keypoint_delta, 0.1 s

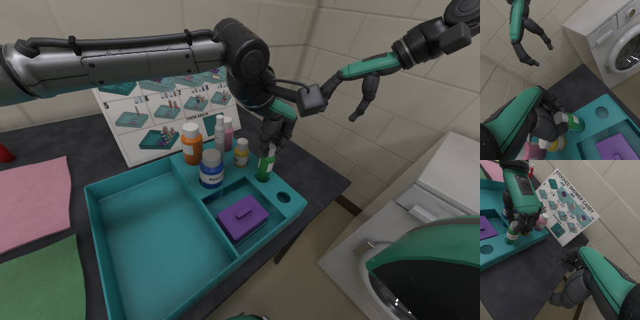R 261 181 397, 0 100 0, -85 0 53, 57, tips 15 11 124, 21 82 126, 4 83 125, -13 83 121, -28 85 109. L 94 242 302, 1 100 1, -77 1 -64, 17, tips 14 -29 124, 21 -61 125, 4 -62 125, -12 -56 122, -27 -58 109. Base. Head -26 32. Camera 397, 7 68 73, 100 -10 0

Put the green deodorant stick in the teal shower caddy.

R500500500504500497496500502t500499500m500501500r500500500l501500500 L500507499512501510489501491t501484496i499510496m500506497l500499500 B500500500 E500500
